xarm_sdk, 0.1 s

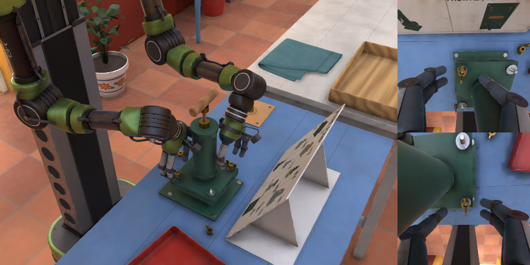R 420 -56 883, 0 5 -100, 4 -100 -5, 59, tips 0 -39 146, 12 38 147, -12 38 146. L 535 54 882, 0 0 -100, -9 -100 0, 59, tips 0 38 145, 12 -39 147, -12 -37 146. Base. Camera 953 -738 1737, -43 64 -64, 84 55 -1
right.set_servo_cartesian([420.3, -56.1, 883.5, -176.9, 0.1, 2.0])
right.set_gripper_position(398)
right.move_thumb(0.0, -38.5, 145.6)
right.move_index(11.5, 37.8, 146.6)
right.move_middle(-11.5, 37.6, 146.5)
left.set_servo_cartesian([535.4, 54.2, 882.4, 180.0, 0.1, -5.4])
left.set_gripper_position(399)
left.move_thumb(0.0, 37.8, 145.3)
left.move_index(11.5, -39.5, 146.9)
left.move_middle(-11.5, -37.3, 146.5)
base.move(0.0, 0.0, 0.0)

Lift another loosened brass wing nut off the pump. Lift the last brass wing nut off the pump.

right.set_servo_cartesian([420.1, -56.0, 870.7, -176.8, 0.1, 2.0])
right.set_gripper_position(260)
right.move_thumb(0.0, -26.6, 145.6)
right.move_index(11.5, 25.8, 146.6)
right.move_middle(-11.5, 25.6, 146.5)
left.set_servo_cartesian([535.7, 54.8, 869.6, 180.0, 0.1, -5.5])
left.set_gripper_position(260)
left.move_thumb(0.0, 26.3, 145.3)
left.move_index(11.5, -27.5, 146.9)
left.move_middle(-11.5, -25.4, 146.4)
base.move(0.1, -0.2, 0.0)
